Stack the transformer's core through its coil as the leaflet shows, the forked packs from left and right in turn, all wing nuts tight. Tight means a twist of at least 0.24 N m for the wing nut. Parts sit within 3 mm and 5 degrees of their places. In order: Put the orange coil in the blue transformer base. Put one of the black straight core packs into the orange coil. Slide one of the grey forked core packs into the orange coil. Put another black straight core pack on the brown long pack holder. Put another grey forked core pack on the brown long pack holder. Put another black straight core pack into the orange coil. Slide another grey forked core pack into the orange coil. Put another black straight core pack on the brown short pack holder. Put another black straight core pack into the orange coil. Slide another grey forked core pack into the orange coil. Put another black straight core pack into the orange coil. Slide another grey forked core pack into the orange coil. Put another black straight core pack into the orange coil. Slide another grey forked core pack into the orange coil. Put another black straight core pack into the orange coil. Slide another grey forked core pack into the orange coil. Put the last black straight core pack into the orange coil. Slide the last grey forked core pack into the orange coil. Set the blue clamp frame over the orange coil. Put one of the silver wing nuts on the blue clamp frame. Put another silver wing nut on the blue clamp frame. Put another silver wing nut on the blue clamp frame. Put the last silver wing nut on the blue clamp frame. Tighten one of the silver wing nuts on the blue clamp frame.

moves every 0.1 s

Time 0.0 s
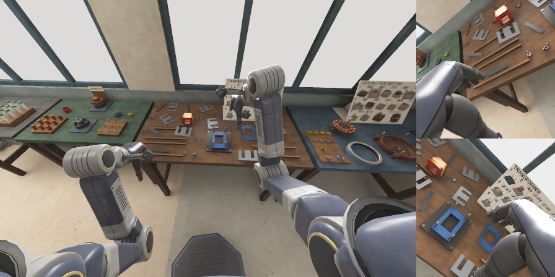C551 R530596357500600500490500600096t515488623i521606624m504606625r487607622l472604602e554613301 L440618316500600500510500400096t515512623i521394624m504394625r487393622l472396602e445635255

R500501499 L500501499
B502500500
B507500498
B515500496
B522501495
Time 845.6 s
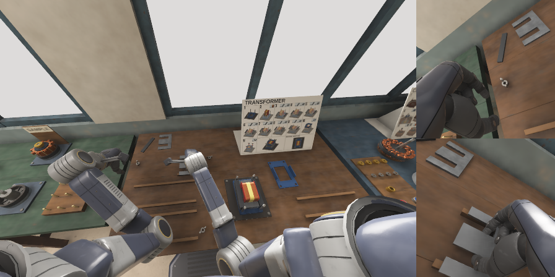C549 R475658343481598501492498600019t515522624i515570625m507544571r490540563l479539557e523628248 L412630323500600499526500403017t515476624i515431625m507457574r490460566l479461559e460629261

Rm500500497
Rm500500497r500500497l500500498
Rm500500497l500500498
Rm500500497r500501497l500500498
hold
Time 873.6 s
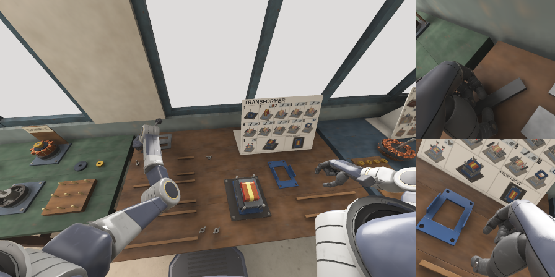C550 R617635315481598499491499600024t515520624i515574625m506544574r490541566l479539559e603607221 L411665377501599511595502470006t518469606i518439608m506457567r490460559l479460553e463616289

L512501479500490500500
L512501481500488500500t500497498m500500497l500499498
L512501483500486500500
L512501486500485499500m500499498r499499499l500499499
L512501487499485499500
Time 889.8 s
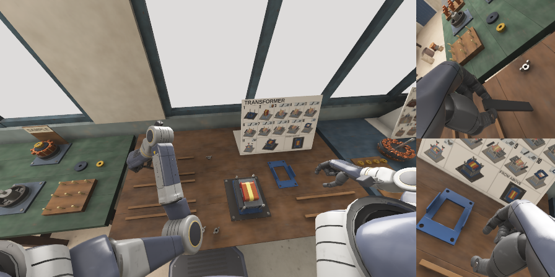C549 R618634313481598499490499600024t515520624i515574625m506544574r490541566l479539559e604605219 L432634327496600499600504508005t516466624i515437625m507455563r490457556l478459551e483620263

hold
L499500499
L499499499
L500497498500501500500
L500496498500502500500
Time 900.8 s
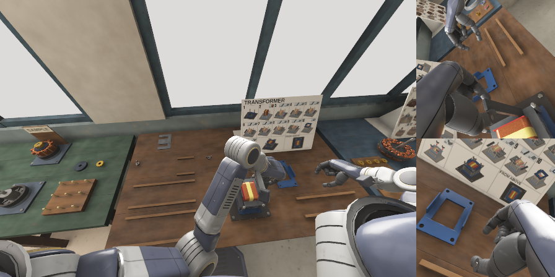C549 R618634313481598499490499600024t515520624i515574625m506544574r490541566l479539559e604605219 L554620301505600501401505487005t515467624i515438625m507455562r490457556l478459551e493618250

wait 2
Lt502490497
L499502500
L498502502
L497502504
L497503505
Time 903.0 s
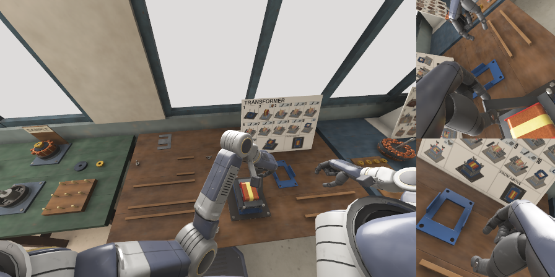C549 R618634313481598499490499600024t515520624i515574625m506544574r490541566l479539559e604605219 L552624311505600501401505487005t516467624i515438625m507455562r490457556l478459551e492617255

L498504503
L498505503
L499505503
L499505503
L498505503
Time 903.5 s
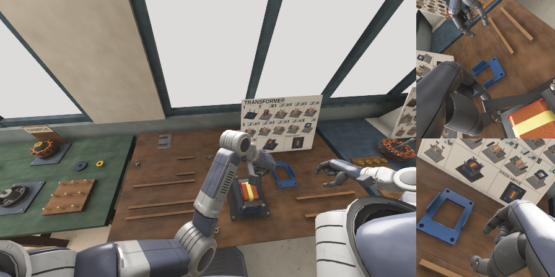C549 R618634313481598499490499600024t515520624i515574625m506544574r490541566l479539559e604605219 L552626313505600501401505487005t516467624i515438625m507455562r490457556l478459551e492617256

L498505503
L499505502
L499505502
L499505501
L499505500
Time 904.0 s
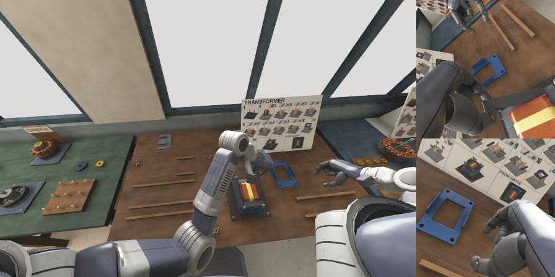C549 R618634313481598499490499600024t515520624i515574625m506544574r490541566l479539559e604605219 L551629315505600501401505487005t516467624i515438625m507455562r490457556l478459551e491617256

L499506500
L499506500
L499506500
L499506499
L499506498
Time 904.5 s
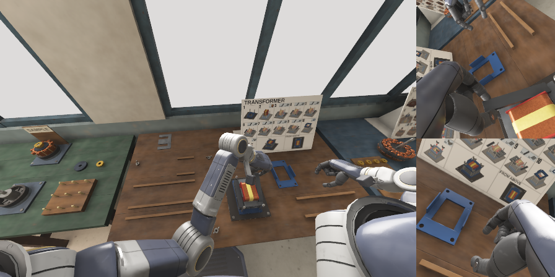C549 R618634313481598499490499600024t515520624i515574625m506544574r490541566l479539559e604605219 L551632316505600501401505487005t516467624i515438625m507455562r490457556l478459551e490618256

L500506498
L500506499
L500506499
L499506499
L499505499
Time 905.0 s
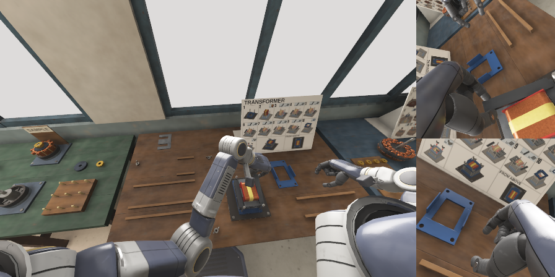C549 R618634313481598499490499600024t515520624i515574625m506544574r490541566l479539559e604605219 L552635316505600501401505487005t516467624i515438625m507455562r490457556l478459551e489619255

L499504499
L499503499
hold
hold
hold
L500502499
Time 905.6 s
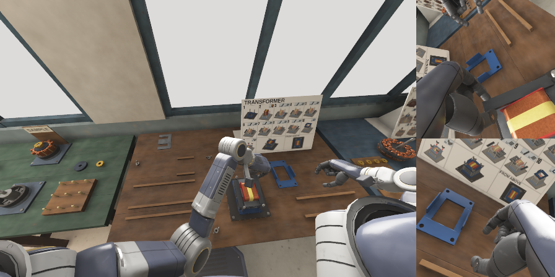C549 R618634313481598499490499600024t515520624i515574625m506544574r490541566l479539559e604605219 L552636316505600501401505487005t516467624i515438625m507455562r490457556l478459551e489620255

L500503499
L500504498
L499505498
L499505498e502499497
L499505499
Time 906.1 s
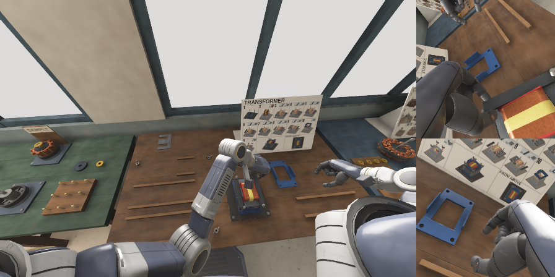C549 R618634313481598499490499600024t515520624i515574625m506544574r490541566l479539559e604605219 L552638315505600501401505487005t516467624i515438625m507455562r490457556l478459551e488620254

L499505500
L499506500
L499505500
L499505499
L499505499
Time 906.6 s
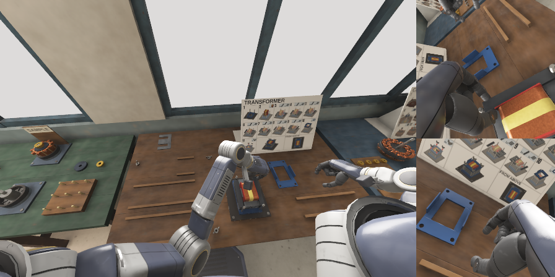C549 R618634313481598499490499600024t515520624i515574625m506544574r490541566l479539559e604605219 L552641316505600501401505487006t516467624i515438625m507455562r490457556l478459551e488621254

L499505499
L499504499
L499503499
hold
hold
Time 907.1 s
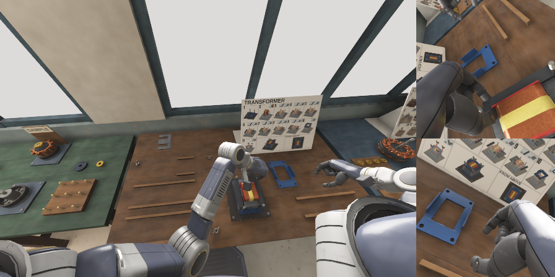C549 R618634313481598499490499600024t515520624i515574625m506544574r490541566l479539559e604605219 L552643316505600501401505487005t516467624i515438625m507455562r490457556l478459551e487621253

hold
L499501499
hold
L499502499
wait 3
Lt500494499i501507498
Lt500499500i500501500
Lt500501500i500499500
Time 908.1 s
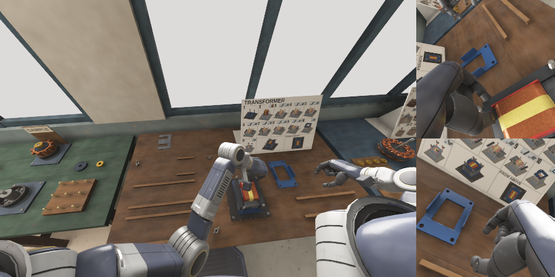C549 R618634313481598499490499600024t515520624i515574625m506544574r490541566l479539559e604605219 L552643316505600501401505487006t515468624i515438625m507455562r490457556l478459551e487621253

Lt500502500i500497500
Lt500503500i500497500
hold
Lt500503500i500499500m500500501r500501501l500500501
Li500499500m500501505r500502504l500501504
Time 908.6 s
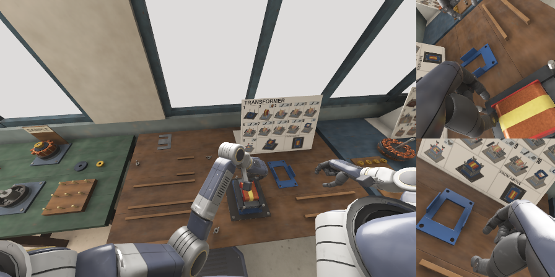C549 R618634313481598499490499600024t515520624i515574625m506544574r490541566l479539559e604605219 L552643316505600501401505487012t515472624i515434625m507455563r490458556l478459551e487621253

Lt500502500m500501506l501503504
Lr500501506l501502505
Lr500501505l500500503
Lm500500502r500501504l500500503
Lr500500502
Lm499500502r500500502l500500502
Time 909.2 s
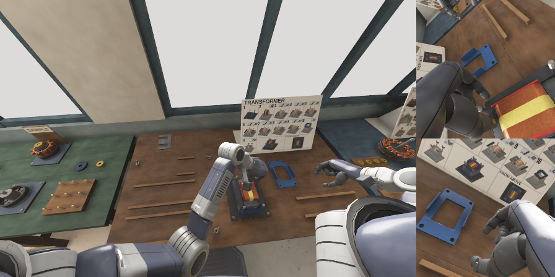C549 R618634313481598499490499600024t515520624i515574625m506544574r490541566l479539559e604605219 L552643316505600501401505487013t515473624i515433625m507456570r490460565l478461558e487621253

Lm499500502
Lm500500502
Lm500500502
L499499499m500500502l501500500
L499497499m500500502
L499493499m500500502
L499490499
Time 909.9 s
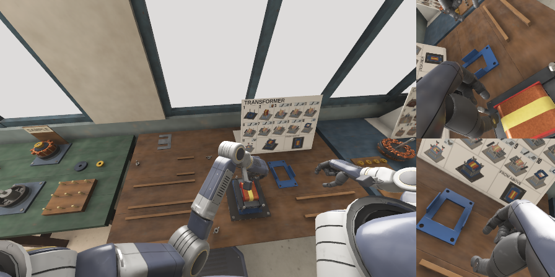C549 R618634313481598499490499600024t515520624i515574625m506544574r490541566l479539559e604605219 L551641316505600501401505487013t515473624i515433625m506457574r490460566l479460559e487621254

L499486498l500500501
L500481498
L500478499
L500479499
L500484499
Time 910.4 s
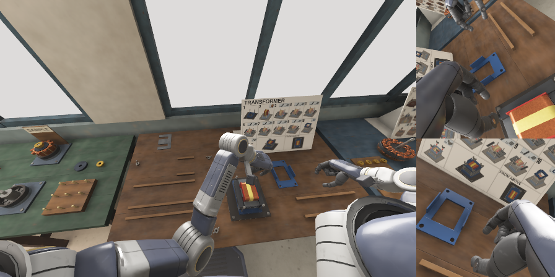C549 R618634313481598499490499600024t515520624i515574625m506544574r490541566l479539559e604605219 L552630316505600501401505487013t515473624i515433625m506457574r490460566l479460560e490618256

L499492499
hold
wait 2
Lt500501500i500498500
Lt500509502i499490502
Lt500522502i499477502
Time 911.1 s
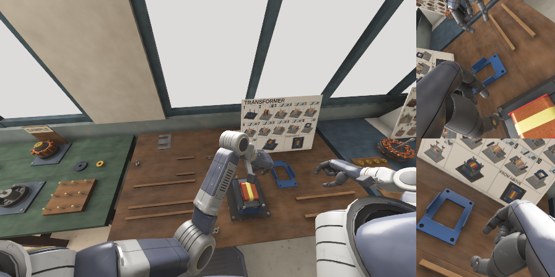C549 R618634313481598499490499600024t515520624i515574625m506544574r490541566l479539559e604605219 L552629316505600501401505487021t515478626i515427627m506457574r490460566l479460560e491617257

Lt500532500i500468499
Lt500530497i501473497
Li501484496
hold
hold
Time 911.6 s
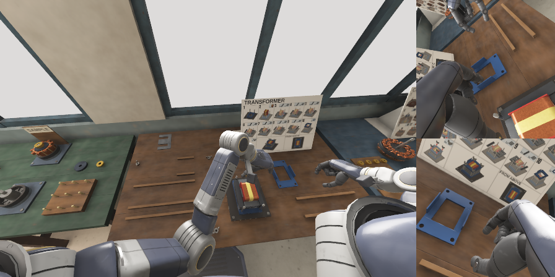C549 R618634313481598499490499600024t515520624i515574625m506544574r490541566l479539559e604605219 L552629316505600501401505487070t515512623i515397625m506457574r490460566l479460560e491617257

hold
L489500503499496500500t500493501i500508500
L478500507499491500500t500489502i500512501e497503497
L470501511498488500500t500486500i500512499
L465502513497486500500t500488496i500511490
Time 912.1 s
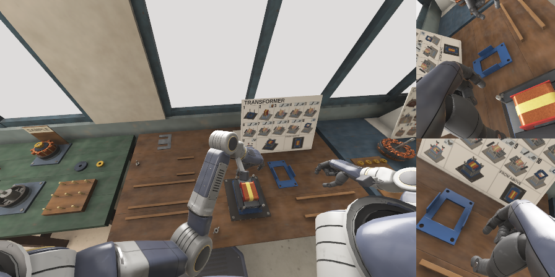C549 R618634313481598499490499600024t515520624i515574625m506544574r490541566l479539559e604605219 L542629319505600499404504473050t515499624i515410625m506457574r490460566l479460560e489619256

L463500515497484501500t500490492i500512483
L463500514497484501500t501488484i501511485
L463499513498484500500t501491486i501509491
L462500513498484501500t501489490i501503497
L462500513497484501500t499496496i500503499e498501503
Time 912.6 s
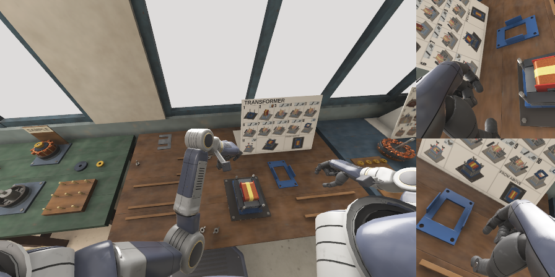C549 R618634313481598499490499600024t515520624i515574625m506544574r490541566l479539559e604605219 L522629328505600495417501445026t517482607i517425607m506457574r490460566l479460560e484622256

L462500513497485500500t500497499e499500504
L465503515498486500500
L467507519499487500500t500497499i500503499m500500498r500500499l500500498
L467509521499488499500t500500499i500501500m500499500r500500501l500501500
L467510520499489498500t500497499i500503499m500500499r500500499l500500499
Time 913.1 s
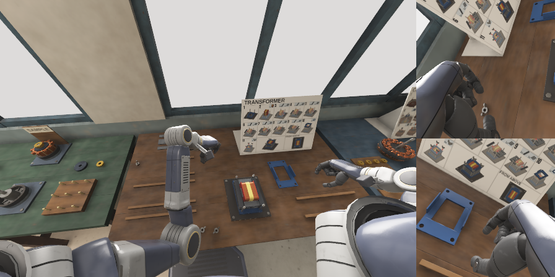C549 R618634313481598499490499600024t515520624i515574625m506544574r490541566l479539559e604605219 L503631338508599493433500426023t516480606i517428607m506456573r490460566l479461559e482623259

L468510520499489498500t500501500i500500501m500500501r500500501l500500501
L468510520500488499500t500498500i500503500m500500499r500500499l500500499
L468510521500488499500t500500501i499498501m500500501r500500501l500500501
L469511521500488499500i500498500e499496511
L469511521500488499500e500495512
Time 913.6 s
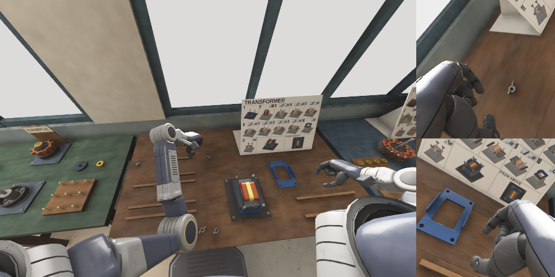C549 R618634313481598499490499600024t515520624i515574625m506544574r490541566l479539559e604605219 L486637350512599494451501413022t516479607i517428607m506456574r490460566l479461560e479622264

L469511521499489499500i500499500
L468511521499489499500
L468510521500488498500
L468510521500488498500
L467509520500488499500
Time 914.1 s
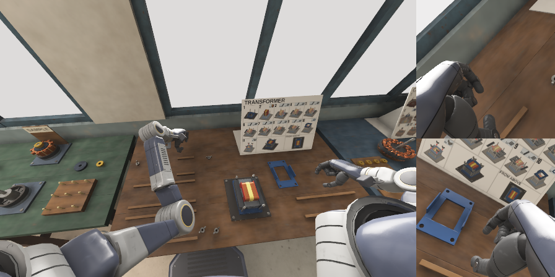C550 R617635315481598499491499600024t515520624i515574625m506544574r490541566l479539559e602607221 L467644365517598495472500404022t516479607i517427607m506456574r490460566l479461560e475621275

L467508520500488499500
L468509520500488499500
L468510521500488499500e494490518
L467510520500489499500e493489519
L468510520500489499500
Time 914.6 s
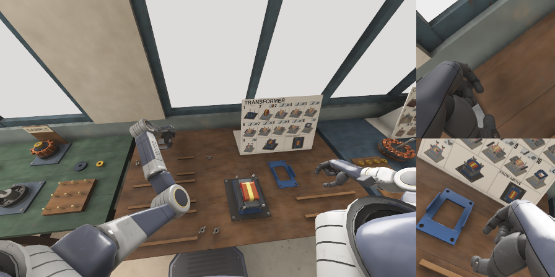C550 R617636315481598499491499600024t515520624i515574625m506544574r490541566l479539559e602607221 L450649377520598498493499400022t516479607i517427607m506456574r490460566l479461560e471617285

L469510520500488499500
L471509519500489499500
L474507517500490499500
L480506513500493499500
L487504508500495500500
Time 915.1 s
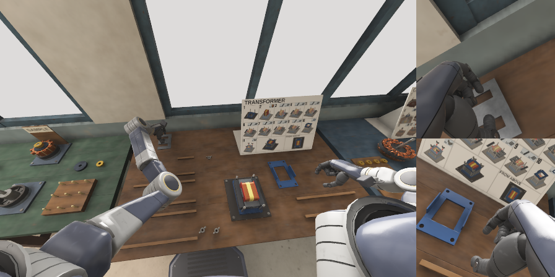C550 R617635315481598499491499600024t515520624i515574625m506544574r490541566l479539559e602607221 L437653386522597500510498401022t516479607i517427607m506456574r490460566l479461560e464612293

L493502503
L497501500
hold
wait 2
L499503499
L499507500500500499500
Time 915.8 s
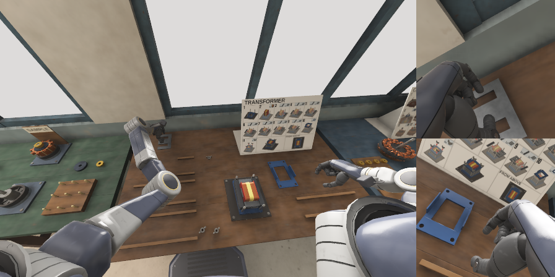C550 R617635315481598499491499600024t515520624i515574625m506544574r490541566l479539559e602607221 L436654387522598501512498401022t516479607i517427607m506456574r490460566l479461560e463611294

L499510501
L499511501501499499500
L498512500
L498512499
L498509499
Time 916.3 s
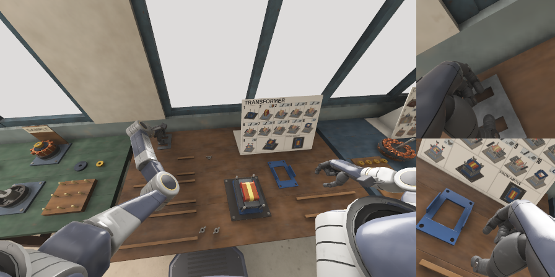C550 R617635315481598499491499600024t515520624i515574625m506544574r490541566l479539559e602607221 L435660387523597501513498401022t516479607i517427607m506456574r490460566l479461560e462612293

L499506499
hold
L499501499
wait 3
L500501499
L500503499
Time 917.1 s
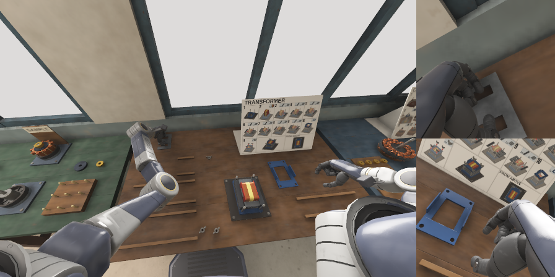C550 R617635315481598499491499600024t515520624i515574625m506544574r490541566l479539559e602607221 L435661387523597501513498401022t516479607i517427607m506456574r490460566l479461560e461613293

L500504499500501500500
L500504498
L501504498
L501505499
L500505499
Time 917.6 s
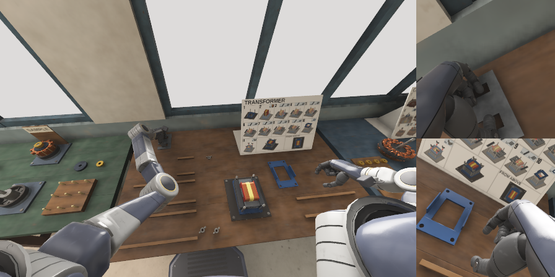C550 R617635315481598499491499600024t515520624i515574625m506544574r490541566l479539559e602607221 L436663387523597501512498401022t516479607i517427607m506456574r490460566l479461560e461613293

L499505499
hold
L499502499
hold
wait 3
L499502499
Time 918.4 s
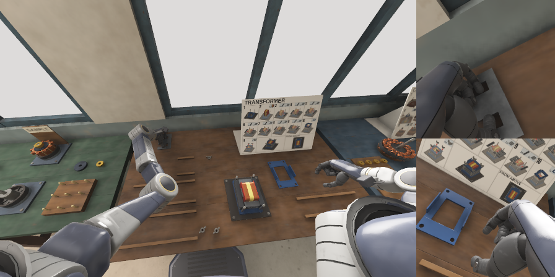C550 R617635315481598499491499600024t515520624i515574625m506544574r490541566l479539559e602607221 L436665387523597501512498401022t516479607i517427607m506456574r490460566l479461560e461613292

hold
L500502499
L500503499t500501500
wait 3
L500503499t501495500i500505500
hold
hold
L500502499t500499499i500501499
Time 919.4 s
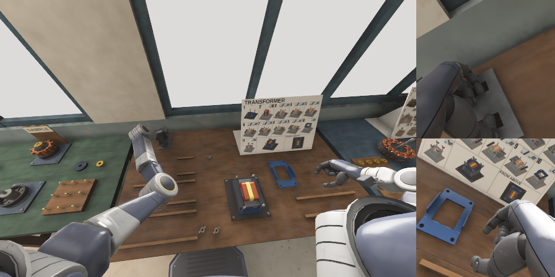C550 R617636315481598499491499600024t515520624i515574625m506544574r490541566l479539559e602607222 L436665388523597501512498401020t517478606i517429608m506456574r490460566l479461560e460613293

Lt500496499i501505498m500500498r500500498l500500498
L500503499t500492498i501508497m500500497r500500497l501500497
Lm500500497
Lt501491497i502509497m500500497r500500497l501499497
Lm500500497r500500497
Lm500500497l500500498
Li501509497m500500497r500500497l500500498
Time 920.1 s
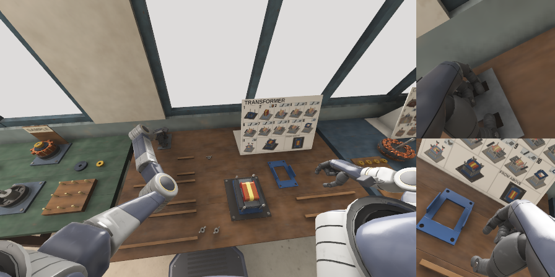C550 R617635315481598499491499600024t515520624i515574625m506544574r490541566l479539559e602607222 L436665388523597501512498401020t517478606i518429607m506456569r490460561l479460555e461613293

L500502498500501500500
L500502496500504500500m500500497r500499497l500499498
L499502493500507500500
L498502491500509500500m500500497r500499498l500499498
L498502490500511500500
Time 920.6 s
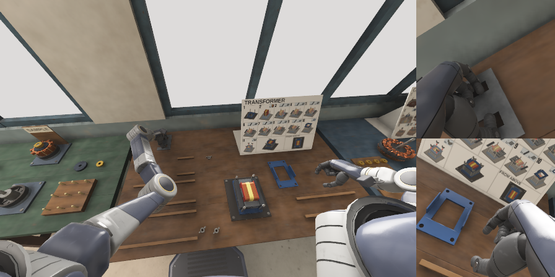C550 R617636315481598499491499600024t515520624i515574625m506544574r490541566l479539559e602607221 L436665385523597499503499400020t518478606i517429607m506456565r490459558l479459552e459614292

L497502489500514500500
L497502488500516500500m500499499r499499499l500499499
L498502488499517500500
L498502488499517500500
L498501488500517499500t499491497r500498499
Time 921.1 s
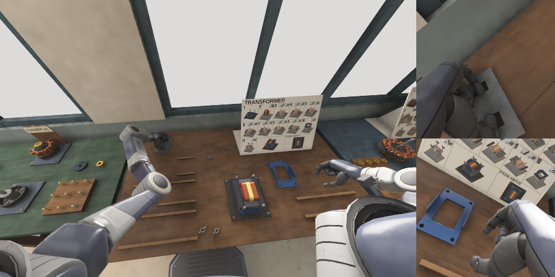C550 R617635315481598499491499600024t515520624i515574625m506544574r490541566l479539559e602607221 L435665380521598493474498403020t518478606i517429607m506455563r490458556l478458551e454613294

L498502488500516499500
L499502488500516500500
L500502488500517500500
L500502488500517500500
L500502488499517500500
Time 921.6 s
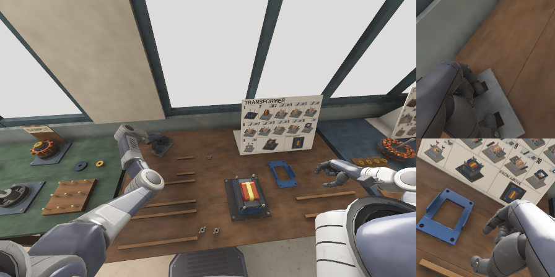C550 R617635315481598499491499600024t515520624i515574625m506544574r490541566l479539559e602607221 L435665374518597487446499416020t517477607i517429607m506455563r490457556l478458551e449612296

L500502488499516500500
L500502487500516500500
L501502487500517500500
L500503487500517500500
L500503487500516500500
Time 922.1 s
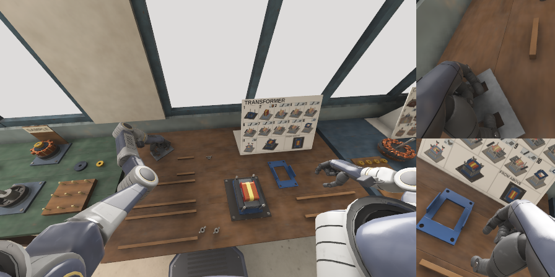C550 R617635315481598499491499600024t515520624i515574625m506544574r490541566l479539559e602607221 L435665368513597482423499437020t517477607i517429607m506455563r490457556l478458551e444609298

L500503486499516500500
L500502486499517500500
L500502486500517500500
L501502487500516500500
L502502487499516501500
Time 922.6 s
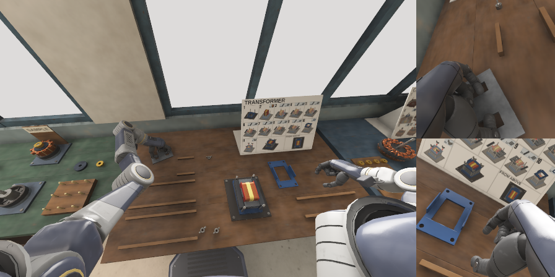C550 R617635315481598499491499600024t515520624i515574625m506544574r490541566l479539559e603607221 L435665361507597479407499463020t517477607i517430607m506455563r490457556l478458551e441607299

L502502487500516501500
L502501488500516500500
L503502489500517500500
L504502490500517500500e501492505
L504502489500516500500
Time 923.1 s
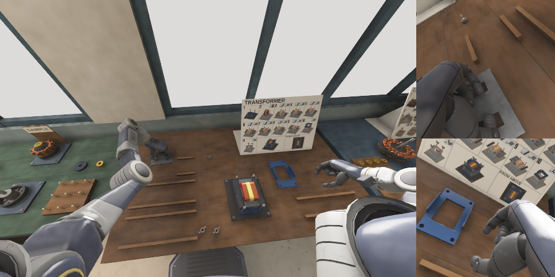C550 R617635315481598499491499600024t515520624i515574625m506544574r490541566l479539559e603607221 L437665355500598478400499493020t517477607i517430607m506455563r490457556l478458551e440605301

L504502489499516500500
L504502490499516500500
L504502490500517500500
L504502489500517500500
L504503489500516500500
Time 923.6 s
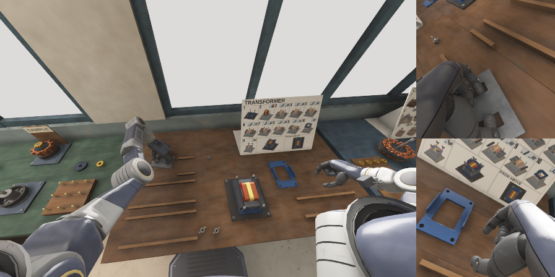C549 R618634313481598499490499600024t515520624i515574625m506544574r490541566l479539559e604605219 L440663347493597478403499524020t517477607i517430607m506455563r490457556l478458551e443602299

L504503490500516500500
L506503490500516501500
L507503490500516501500
L509503492500517500500
L511503492500517500500
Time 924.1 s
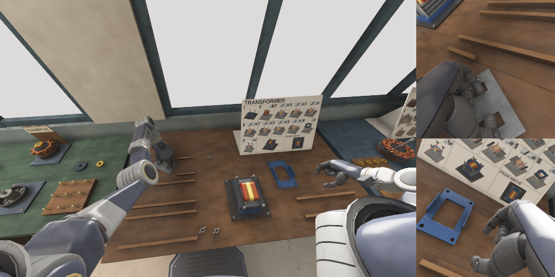C549 R618634313481598499490499600024t515520624i515574625m506544574r490541566l479539559e604605219 L444663343487597481415499552020t518478607i517430607m506455563r490457556l478458551e447603298

L512503494500515500500
L512503495500513500500i501508499
L510503496501510500500
L508503497500507500500
L505503497500505500500
